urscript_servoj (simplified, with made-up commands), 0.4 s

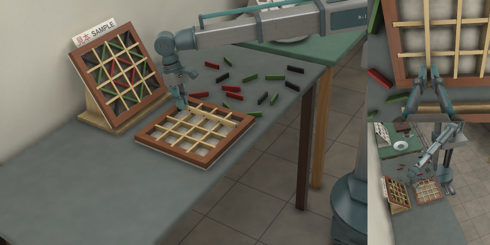R joints 53 85 175 181 7 -94 -144, 534 -604 52, 0 21 -98, 100 0 0, 7. Torso joints 646. Camera 1592 309 910, -63 -54 -56, -61 79 -9
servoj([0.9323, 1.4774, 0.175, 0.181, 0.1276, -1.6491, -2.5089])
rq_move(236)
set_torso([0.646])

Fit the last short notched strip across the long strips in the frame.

servoj([0.9296, 1.4667, 0.178, 0.184, 0.1326, -1.6576, -2.5196])
rq_move(255)
